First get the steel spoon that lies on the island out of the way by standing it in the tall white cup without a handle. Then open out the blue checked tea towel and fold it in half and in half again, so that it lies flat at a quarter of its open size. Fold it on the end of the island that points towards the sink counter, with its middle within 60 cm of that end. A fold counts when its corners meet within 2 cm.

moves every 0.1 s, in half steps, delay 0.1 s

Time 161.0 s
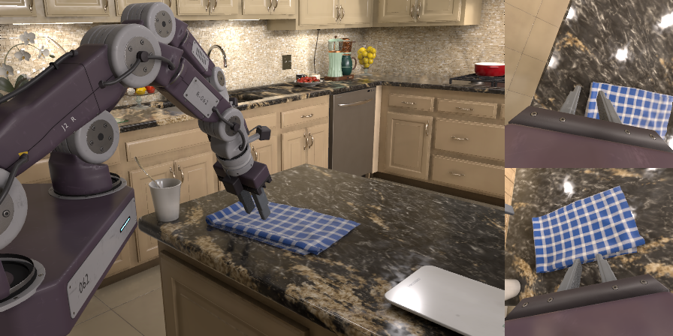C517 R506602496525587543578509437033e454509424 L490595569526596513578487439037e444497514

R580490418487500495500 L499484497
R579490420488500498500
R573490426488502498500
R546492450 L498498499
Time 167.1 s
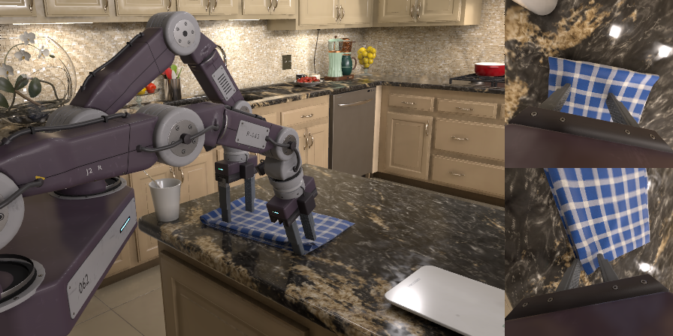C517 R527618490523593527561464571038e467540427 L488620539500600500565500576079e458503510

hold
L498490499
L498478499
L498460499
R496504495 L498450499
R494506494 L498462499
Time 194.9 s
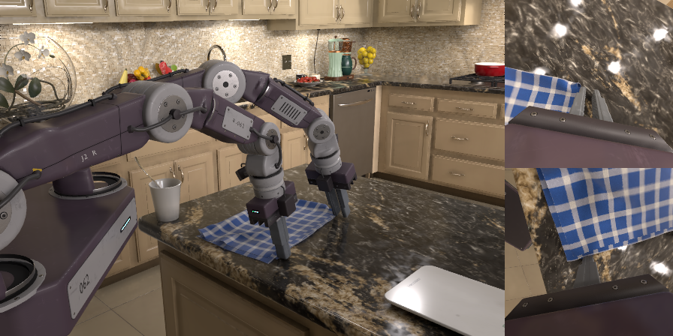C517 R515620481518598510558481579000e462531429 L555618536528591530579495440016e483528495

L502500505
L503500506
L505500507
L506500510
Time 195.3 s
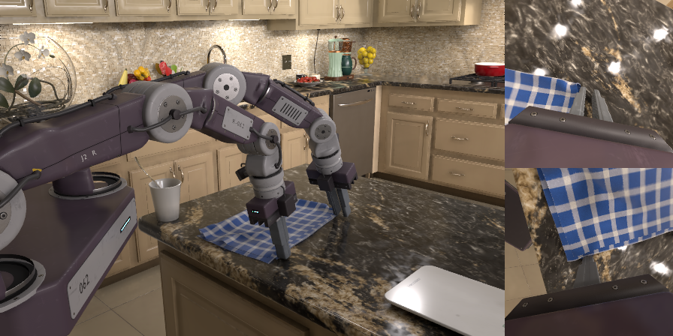C517 R515620481518598510558481579000e462531429 L556618538528591530580495440016e483530496

L506500510
L505500507
L503500506
L502500505
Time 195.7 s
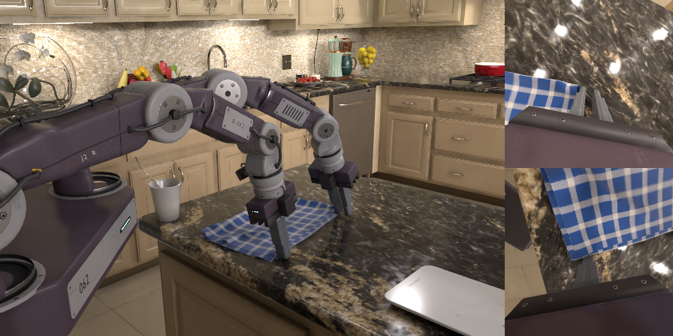C517 R515620481518598510558481579000e462531429 L557618539528591530580495440016e483533497

hold
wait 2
L500498500
hold
L499500502
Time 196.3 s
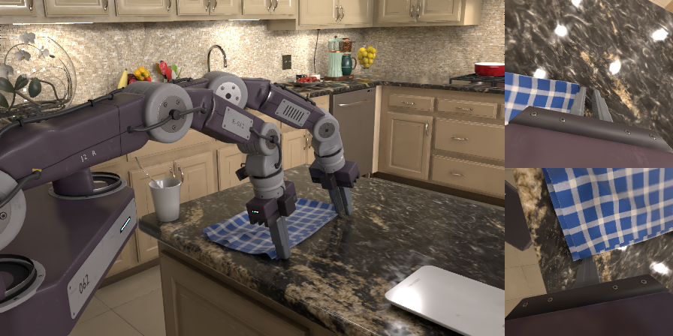C517 R515620481518598510558481579000e462531429 L558618540528591530580495440016e483534497

L501498503503500499500
L503498504
L503500504
hold
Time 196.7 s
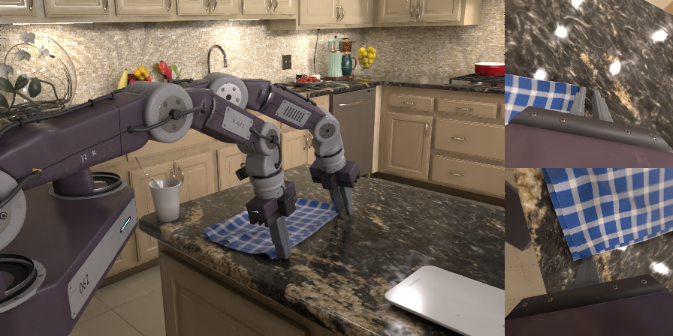C517 R515620481518598510558481579000e462531429 L558618541528591530580496440016e484535497

hold
R497500496
R497494496
R501488494
R505484491
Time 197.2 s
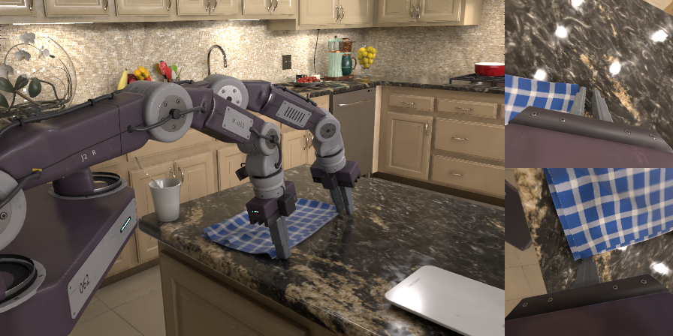C517 R515619481518598510558481579000e463530429 L559618541528591531580496440016e484535497

R515476497504500497533
R528466511508500493500
R528468516509498491500
R514484508
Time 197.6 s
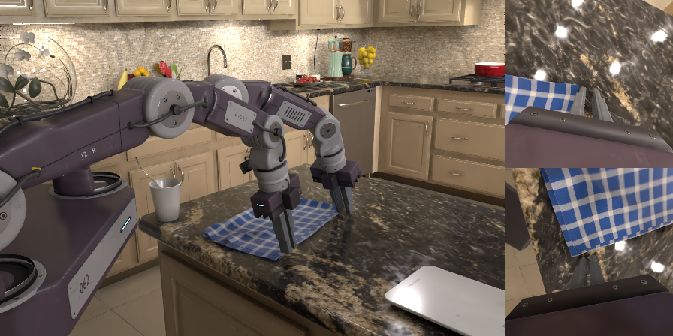C517 R519614482521597514557476579033e463529427 L559618541528591531580496440016e484535497

R503494502
hold
hold
hold
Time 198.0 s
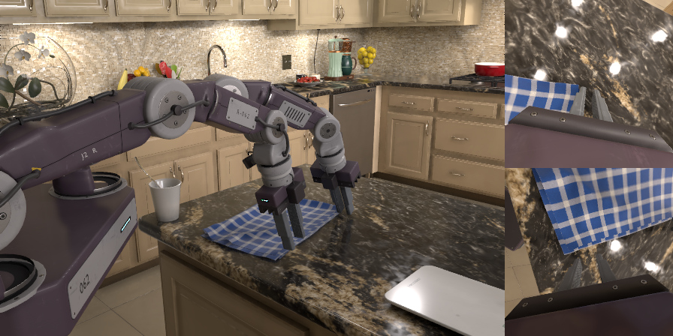C517 R520613483522596515556475579033e464529427 L559618541528591531580496440016e484535497

hold
R494496490511510509540
R487494482524520518540
R483494472534526526540
R482496467540532531523
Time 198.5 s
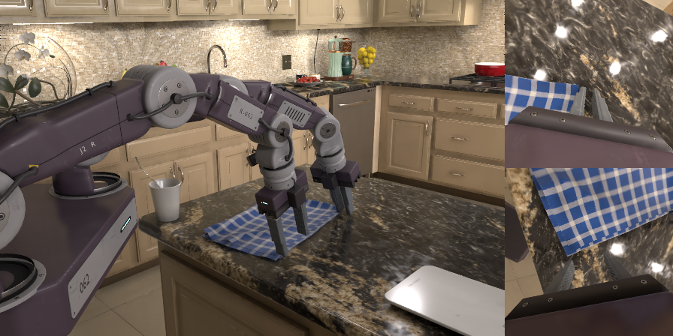C517 R519612480514595527568471567073e466522422 L559618541528591531580496440016e484535497

R481496464546536537500
R480498462550540542500
R481498460552540543500
R485500462550540542500
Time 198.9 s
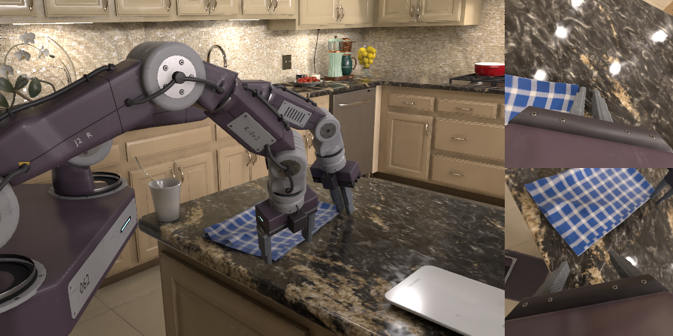C517 R515612472500583556591476534088e472515409 L559618541528591531580496440016e484535497

R487500465548538538500
R489502466545536534500
R491504470539530529500
R495506476531522522500
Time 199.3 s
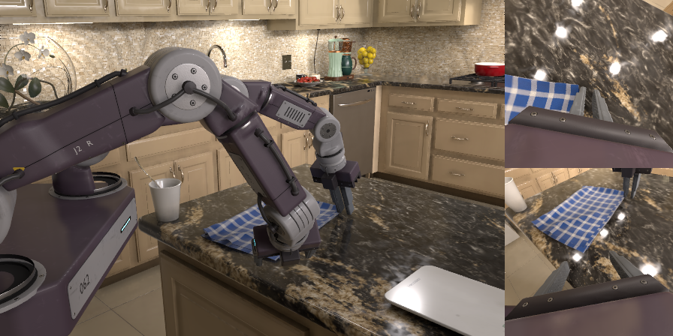C517 R513613465500561579600494504088e478519399 L559618541528591531580496440016e484535497

R496502486518512512500
R496500495
hold
hold
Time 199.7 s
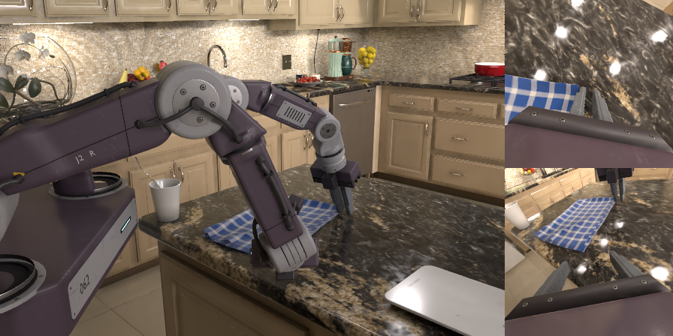C517 R513613464502554584600500498088e480522397 L559618541528591531580496440016e484535497

hold
hold
R497498496512500500500
R497498496523500499500
R498498495530500500500
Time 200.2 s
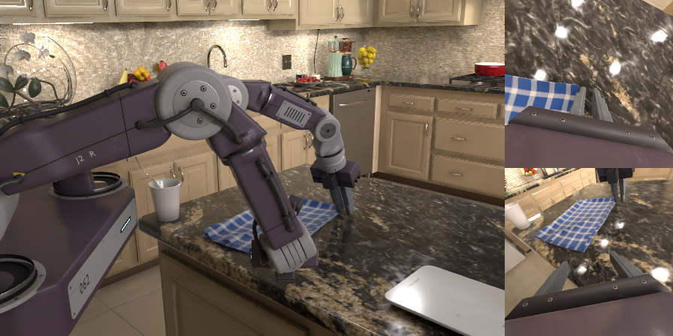C517 R512614464502550587600500498088e482525395 L559618541528591531580496440016e484535497

R498496495532500500500
R497496496530500499500
R497498496526500498500
R499498497
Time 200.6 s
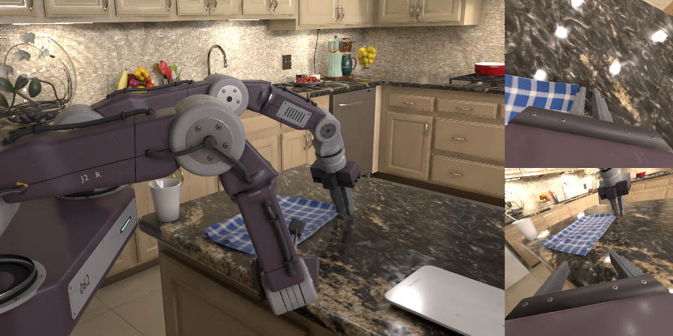C517 R512613463501530595600500498088e486536392 L559618541528591531580496440016e484535497

hold
hold
hold
R511498483502492501500
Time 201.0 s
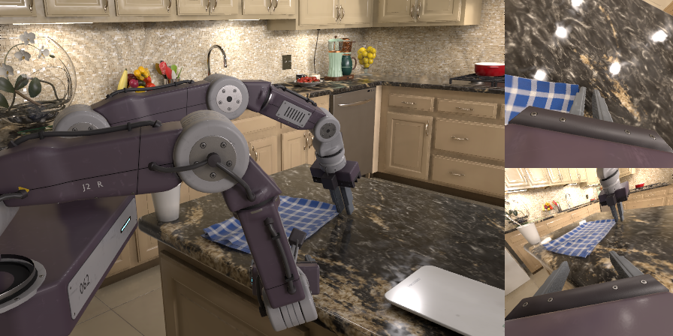C517 R513613463502526596600500498088e486537391 L559618541528591531580496440016e484535497

R525498468502482501500
R530498459500478500500
R529498461500478500500
R530500462501478498500
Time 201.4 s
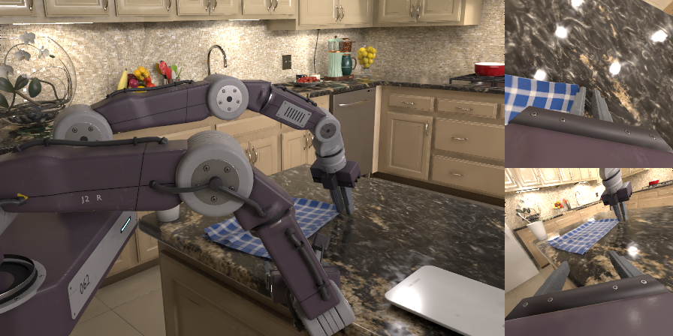C517 R519613456487526596599500513088e488546385 L559618541528591531580496440016e484535497

R527500464501480498500
R515500476500490500500
R505498491500498500500
hold
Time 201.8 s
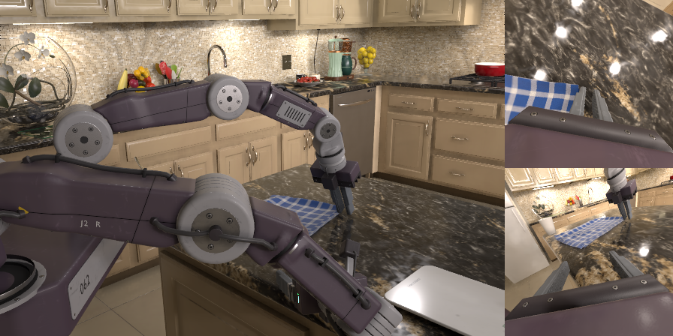C517 R522613451478526594597501523088e488556382 L559618541528591531580496440016e484535497

hold
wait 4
R498498499
hold
R498498499
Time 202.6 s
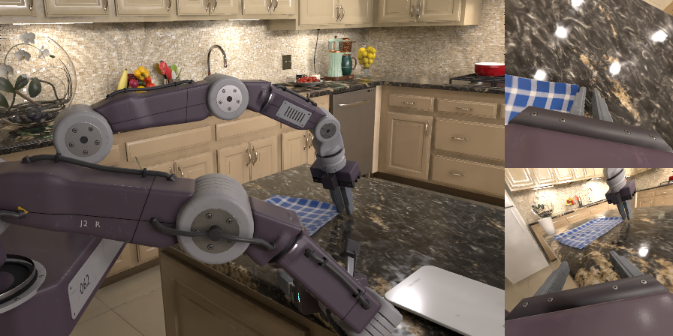C517 R523613451479526594598500522088e488556382 L559618541528591531580496440016e484535497

hold
L497494496
L498486495
L501476494
L502466492
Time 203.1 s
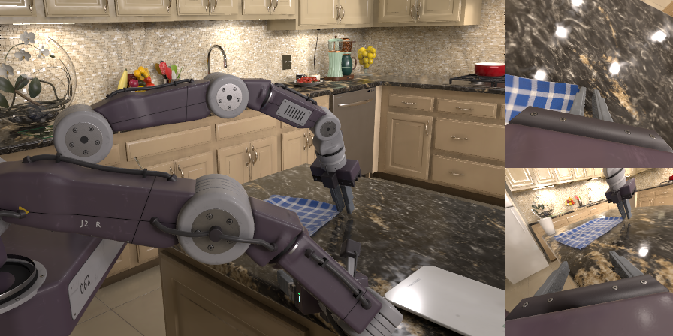C517 R523613451479526594598500522088e488556382 L559616540528591531580496440016e483534497

L494464485500496500540
L481472473496490503540
L467478461494486503540
L455484450491482504523
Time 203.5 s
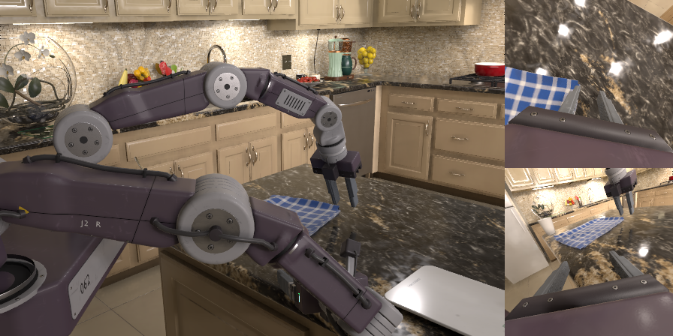C517 R523613451479526594598500522088e488556382 L556611536525592530583495445056e482526494

L445490442488478505500
L442492436485476506500
L437496428485474506500
L433498424484472507500
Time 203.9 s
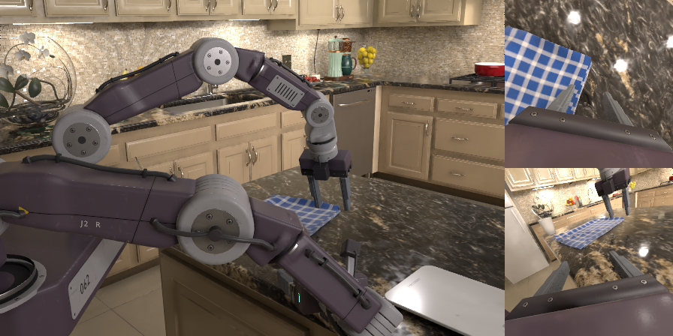C517 R523613451478526594597500522088e488556382 L545609522518595525591493460062e479514489

L430500420483470506500
L428502419483470506500
L429504417482470508500
L431506418482470508500
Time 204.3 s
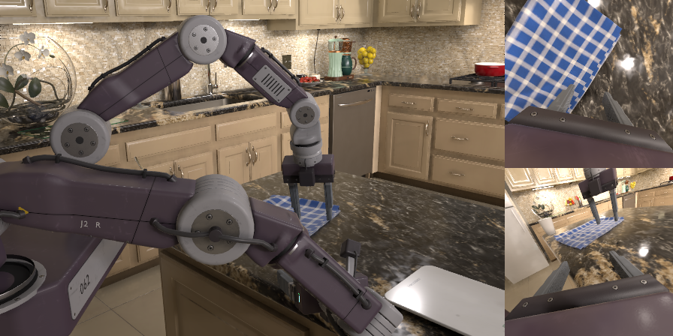C517 R523613451478526594597500522088e488556382 L530610506510598517598493482062e474504483

L432510421484470507500
L434510425484472507500
L440512430484474507500
L446514436485476506500
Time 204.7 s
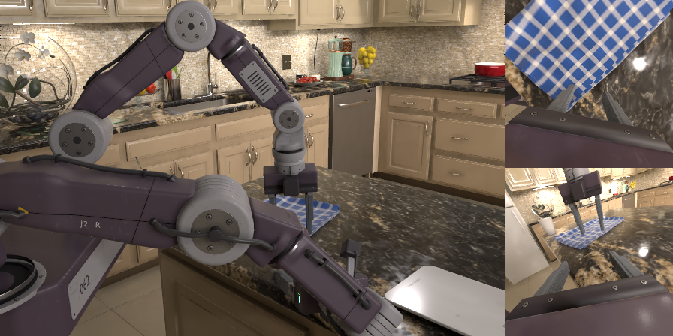C517 R523613451478526594598500522088e488556382 L517612490503600508600497503062e470499478

L455516445488480505500
L462518454489484503500
L474516469492488502500
L487508486
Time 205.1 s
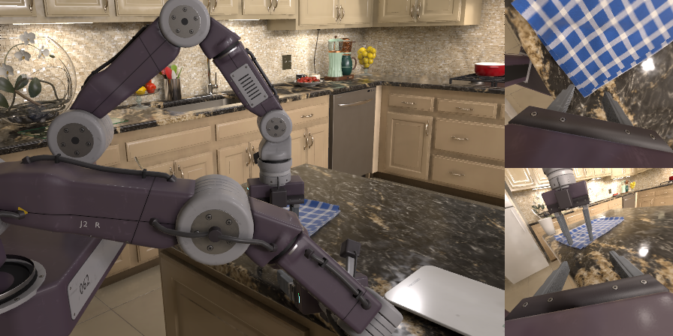C517 R523613451479526594598500522088e488556382 L510616480500600501599500515062e470498476

hold
hold
hold
hold
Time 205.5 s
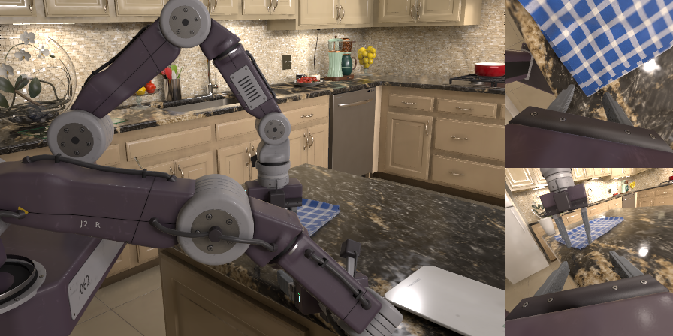C517 R523613451479526594598500522088e488556382 L509617480500600500599500516062e470498476

L498508499
L497516501
L497514501
L498508499
L498504499
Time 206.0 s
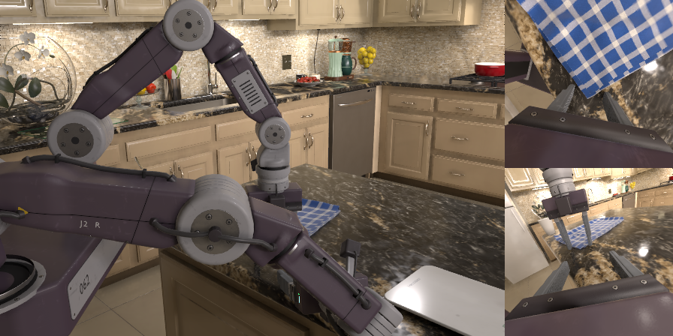C517 R523613451479526594598500522088e488556382 L509619480500600500599500516062e471500476

L498500499500500500492
L497498501
L496498503500500500484
L497498505
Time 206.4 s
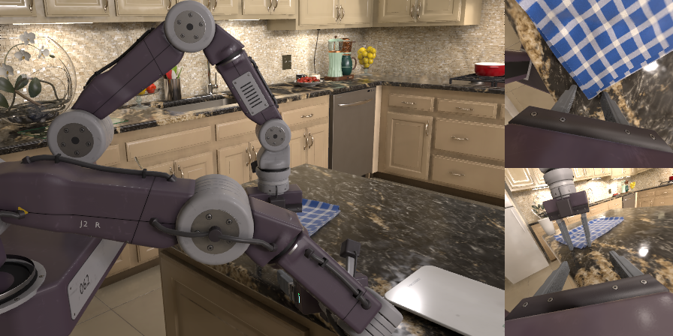C517 R523613451479526594598500522088e488556382 L509620480500600500599500516046e472500476

L497498505500500500493
L498498503
L496498503
hold
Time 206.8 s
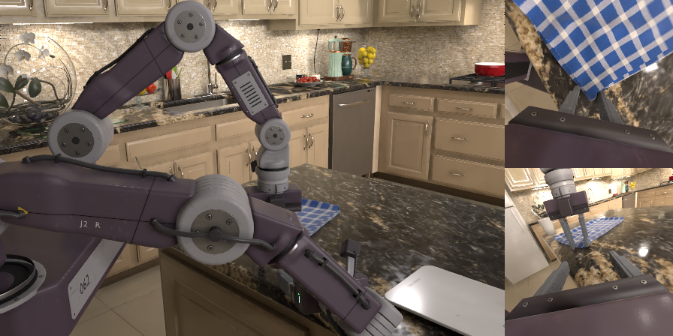C517 R523613451479526594598500522088e488556382 L509620481500600500599500516039e471500477

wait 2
L498500499
L498502499
hold
L500500500500500500494
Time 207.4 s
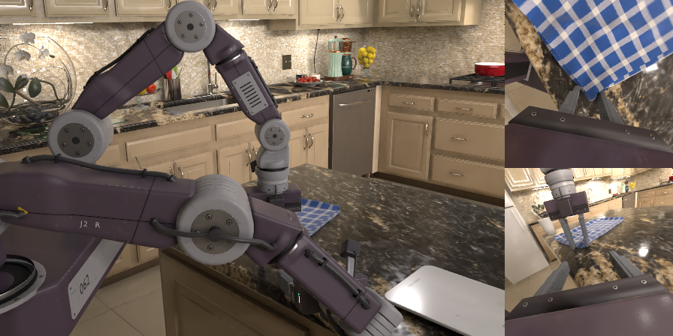C517 R523613451479526594598500522088e488556382 L509620482500600500599500516039e472500477

L502500501
L503500502500500500490
L505500503500500500494
L504500500
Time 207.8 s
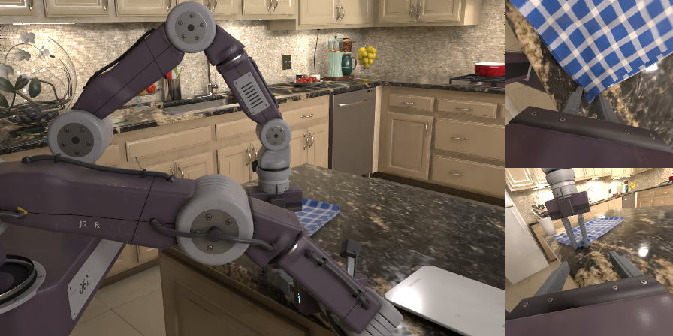C517 R523613451479526594598500522088e488556382 L510620482499600500599501516027e472501477

L502500501
L500500500
hold
hold
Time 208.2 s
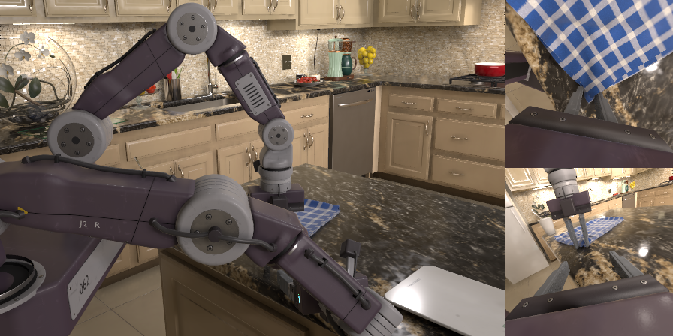C517 R523613451479526594598500522088e488556382 L510620482499600500599501516027e472501477

L497500501501500498495
L495500502501500498490
L492500502
L492500502
hold
